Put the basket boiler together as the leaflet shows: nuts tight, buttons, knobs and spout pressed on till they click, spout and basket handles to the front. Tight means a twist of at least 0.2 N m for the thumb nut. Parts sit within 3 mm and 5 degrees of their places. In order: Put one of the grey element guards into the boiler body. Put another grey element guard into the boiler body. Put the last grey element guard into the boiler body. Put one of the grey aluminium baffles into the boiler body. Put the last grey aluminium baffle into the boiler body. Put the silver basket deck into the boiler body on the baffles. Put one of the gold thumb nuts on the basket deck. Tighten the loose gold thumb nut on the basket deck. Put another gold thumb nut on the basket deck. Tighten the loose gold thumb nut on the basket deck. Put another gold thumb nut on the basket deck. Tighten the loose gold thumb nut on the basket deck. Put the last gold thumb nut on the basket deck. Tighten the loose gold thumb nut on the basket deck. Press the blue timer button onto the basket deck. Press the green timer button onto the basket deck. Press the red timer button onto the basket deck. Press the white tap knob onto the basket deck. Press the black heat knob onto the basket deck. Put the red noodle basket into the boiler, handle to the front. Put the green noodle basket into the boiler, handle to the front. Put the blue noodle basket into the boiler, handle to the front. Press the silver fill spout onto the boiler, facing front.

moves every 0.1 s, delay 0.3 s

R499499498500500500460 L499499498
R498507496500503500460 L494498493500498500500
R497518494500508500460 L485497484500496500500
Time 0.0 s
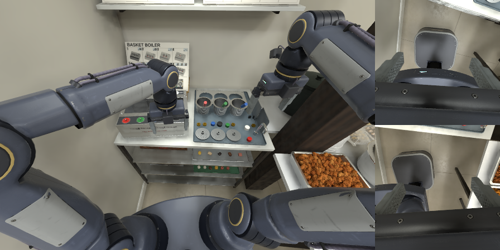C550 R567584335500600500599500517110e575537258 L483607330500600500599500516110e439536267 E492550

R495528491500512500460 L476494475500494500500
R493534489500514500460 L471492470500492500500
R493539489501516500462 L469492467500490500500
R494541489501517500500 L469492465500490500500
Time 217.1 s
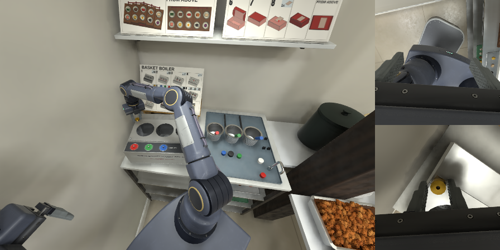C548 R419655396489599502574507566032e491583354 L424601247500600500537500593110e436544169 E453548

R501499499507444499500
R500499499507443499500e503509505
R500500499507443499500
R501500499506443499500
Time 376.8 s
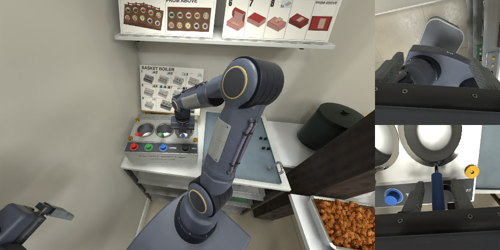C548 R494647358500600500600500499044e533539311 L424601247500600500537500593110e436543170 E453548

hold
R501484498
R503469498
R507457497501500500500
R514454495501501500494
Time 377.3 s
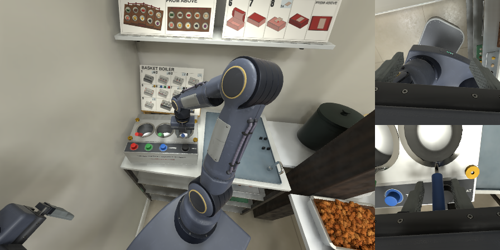C548 R494647359500600500600500499044e532539311 L424601247500600500537500593110e436543170 E453548

R531467493
R547485490500501500500
R554497489501501500504
R553503488501501499500
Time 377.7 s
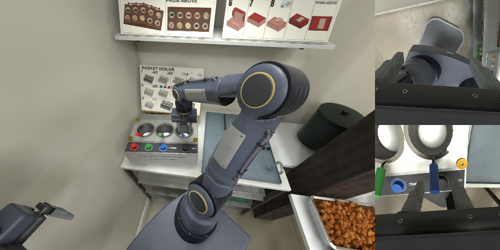C548 R497631358500600501600500498044e541538302 L424601247500600500537500593110e436543170 E453548

R552505488500501499500
R551506488500501499500e513505475
R552507487501502499500
R554508487
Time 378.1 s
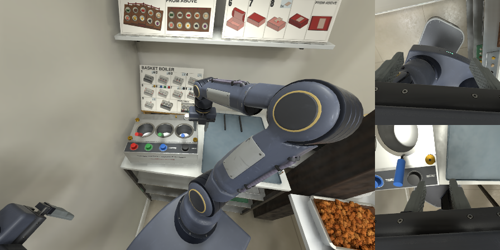C548 R518628354499600502600501497038e550539288 L424601247500600500537500593110e436543170 E453548

R556509486
R556509486501501500500
R555509486
R556508486501502499500
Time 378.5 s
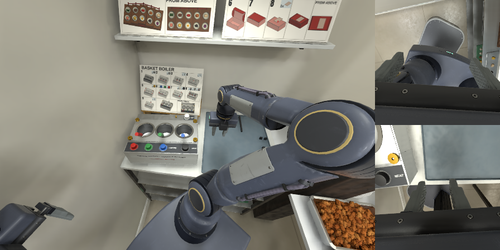C548 R540631349500600503600501495038e555541277 L424601247500600500537500593110e436543170 E453548

R556508487e506503496
R554508489e509504500
R553508489501501499500e510505502
R552507489e512507501
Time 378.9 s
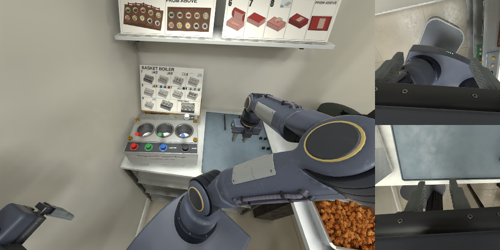C548 R564635344499600504600501493038e556542271 L424601247500600500537500593110e436543170 E453548

R551506489501501499500e517510500
R552507489e521513499
R554510488500501499500e525517498
R552513489500502499500e528521498
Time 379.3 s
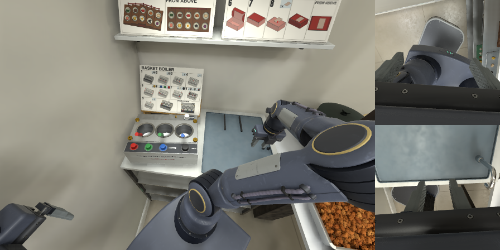C548 R586639339499600505600501492038e561545271 L424601247500600500537500593110e435543170 E453548

R545518492501502499500
R537523494
R522526498501501499500
R508524501
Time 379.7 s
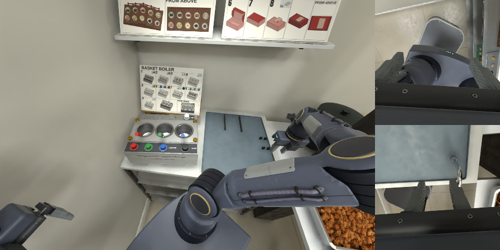C548 R606642335500600506600501491038e571552271 L424601247500600500537500593110e435543170 E453548

R501514502
R499504501
hold
hold
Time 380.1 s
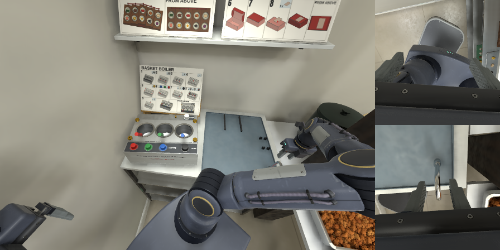C548 R619652333500600507599501489038e580560271 L424601247500600500537500593110e435543170 E453548

hold
hold
R498499501
hold
hold
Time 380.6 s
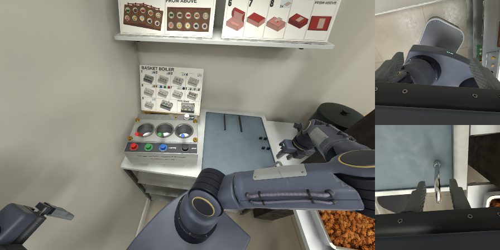C548 R619655334501600507599500489038e581561271 L424601247500600500537500593110e435543170 E453548

hold
R499512499
R500525499
R499534499
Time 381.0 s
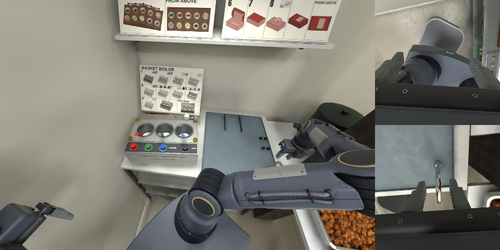C548 R619655334501600507599500489038e581561271 L424601247500600500537500593110e435543170 E453548

R499536499
R498530500
R498522500
R498511500
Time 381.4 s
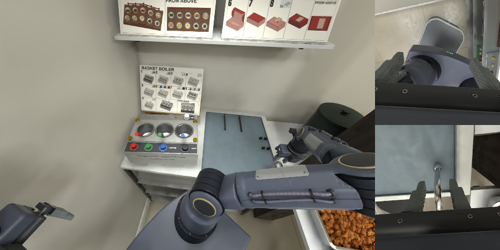C548 R619666334500600507599500489038e584565272 L424601247500600500537500593110e435543170 E453548

hold
hold
R500499499500500500462
hold
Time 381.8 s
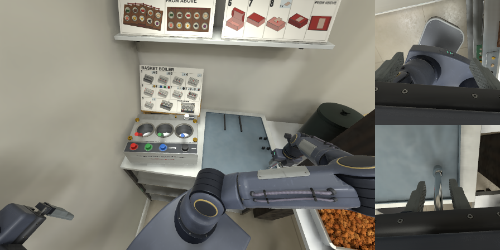C548 R619674334500600507599500489038e588570274 L424601247500600500537500593110e435543170 E453548

hold
hold
hold
hold
hold
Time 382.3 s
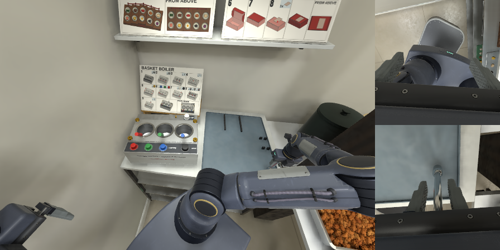C548 R619674334500600507599500489026e588570274 L424601247500600500537500593110e435543170 E453548

hold
R498484500
R496469502
R485462508
R473463515499499500500
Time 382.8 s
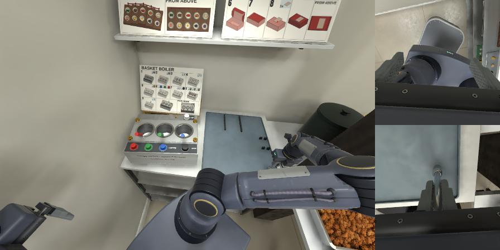C548 R619674334500600507599500489011e588570274 L424601247500600500537500593110e435543170 E453548

R462468520
R455475524499499500500
R451482525
R450487525500499501500
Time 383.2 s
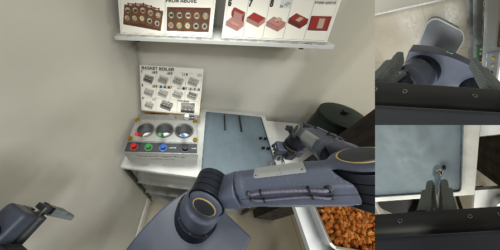C548 R613660337501600507599500489011e581560274 L424601247500600500537500593110e435543170 E453548

R451489523500498501500
R453489522
R452487523499499500500
R452486525499499500500
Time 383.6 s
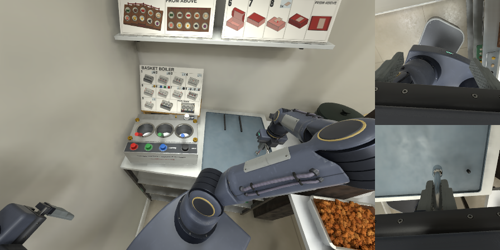C548 R593651347501600506600500490011e571551281 L424601247500600500537500593110e435543170 E453548

R452486526
R453487525500499501500
R452486526500498501500
R453486527e477494523
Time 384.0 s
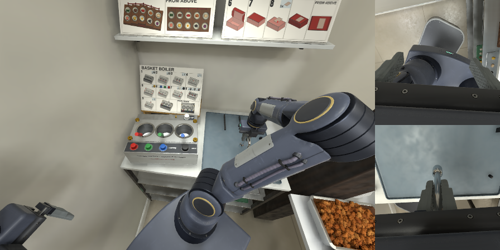C548 R573646356501600505600499492011e562545290 L424601247500600500537500593110e435543170 E453548

R460488524499499500500e476495522
R466490520e479496519
R470490518
R467489519500499501500
